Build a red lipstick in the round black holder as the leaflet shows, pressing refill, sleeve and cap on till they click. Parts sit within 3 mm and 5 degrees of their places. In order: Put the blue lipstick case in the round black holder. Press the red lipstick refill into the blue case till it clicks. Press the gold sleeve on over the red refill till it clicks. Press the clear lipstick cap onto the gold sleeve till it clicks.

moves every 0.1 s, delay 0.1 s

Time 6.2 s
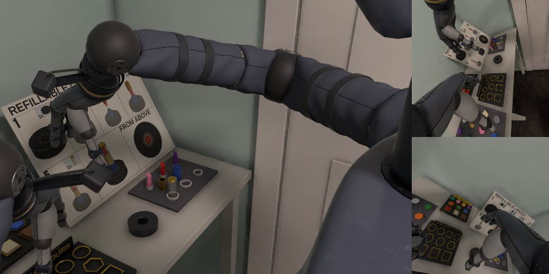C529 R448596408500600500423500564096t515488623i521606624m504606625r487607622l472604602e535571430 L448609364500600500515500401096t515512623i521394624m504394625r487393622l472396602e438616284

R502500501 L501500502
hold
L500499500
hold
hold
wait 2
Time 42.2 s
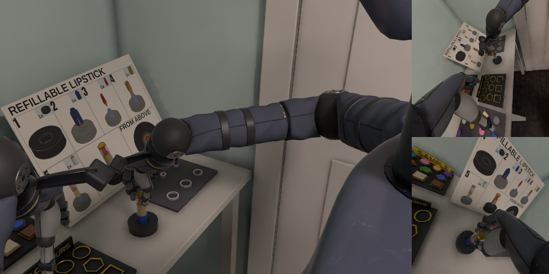C529 R466645441498600503437496578014t514532624i524561625m506562625r489543556l478542551e562592435 L449609364500600500514500401096t515512623i521394624m504394625r487393622l472396602e438616285

R502493500
R501493500
Rt502523491i498490496m499487494
Rt502518494i499492498m499489496
hold
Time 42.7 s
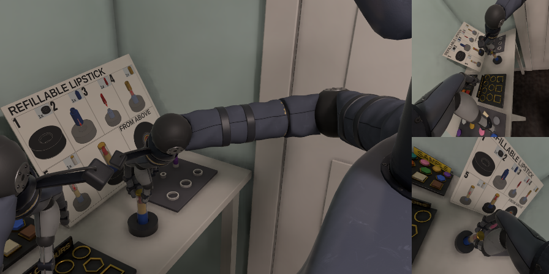C529 R467643441499600503437497578014t514532624i524561625m506562625r489543556l478542551e563591435 L449609364500600500514500401096t515512623i521394624m504394625r487393622l472396602e438616285

hold
R500503500i498492497m500489495
R500505499
R501504499
hold
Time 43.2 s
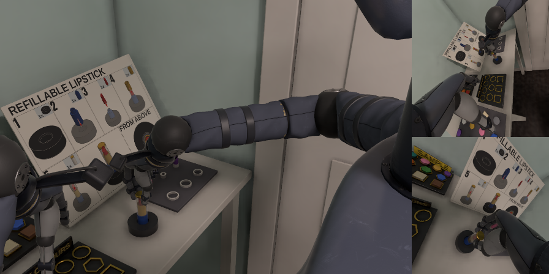C529 R466645441499600503437497578014t515532624i524561625m506562625r489543556l478542551e563591435 L449609365500600500514500401096t515512623i521394624m504394625r487393622l472396602e438616285

hold
R500500500
Rt501514496i499494498m500492497
Rt500505499i500498500m500497499
Rt500499500i500501500m500501500
R500499500t500498500i500502500m500502500
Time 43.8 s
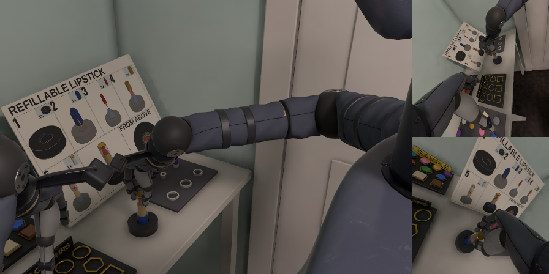C529 R467645441499600503437497578016t515531624i524561625m507562625r489543556l478542551e563591435 L449609365500600500514500401096t515512623i521394624m504394625r487393622l472396602e438616285

R501498500t500497500i500503500m500503500
R500493500t500496500i500504500m500504500
R500485499t500489500i500512500m500512500r500498504l501498503
R502473499t500487500i500514500m500514500r500499503l500499503
R506465500r500498506l500499504
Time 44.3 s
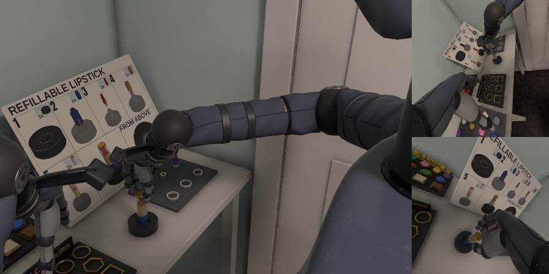C529 R467640440499600503437497578034t514522625i524571625m507572626r490542558l478541553e563590435 L449609365500600500514500401096t515512623i521394624m504394625r487393622l472396602e438616285

R517462500i500505500
R529465501r500500504l501498504
R537471502r500500502
R539477503r500500502l501499503
R532484503r500500502
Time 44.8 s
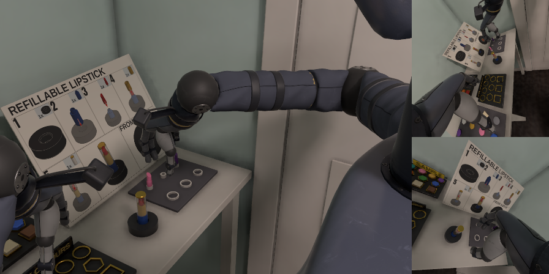C529 R480622441499600503437497578049t514515624i524578625m507580626r490541564l478539558e574582438 L449609365500600500514500401096t515512623i521394624m504394625r487393622l472396602e438616285

R522489502r500500502
R511495501t501500500r500499501
hold
R499500500
hold
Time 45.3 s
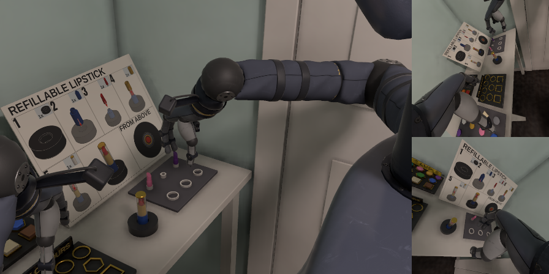C529 R488618442499600503437497578050t515514624i524578625m507580626r490540566l479539559e584578438 L449609365500600500514500401096t515512623i521394624m504394625r487393622l472396602e438616285

hold
hold
hold
hold
hold
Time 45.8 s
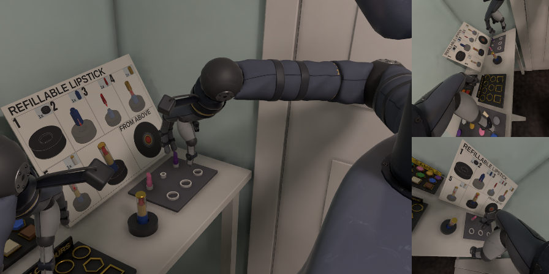C529 R488618442499600503437497578050t515514624i524578625m507580626r490540566l479539559e584578438 L449609365500600500514500401096t515512623i521394624m504394625r487393622l472396602e438616285

hold
hold
hold
hold
hold
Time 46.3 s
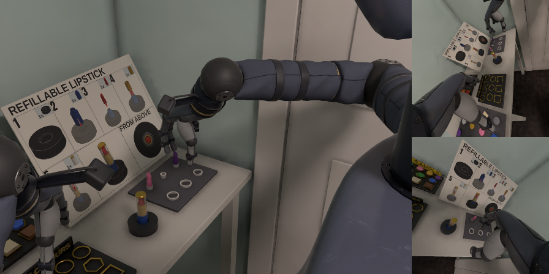C529 R488618442499600503437497578050t515514624i524578625m507580626r490540566l479539559e584578438 L449609365500600500514500401096t515512623i521394624m504394625r487393622l472396602e438616285

done
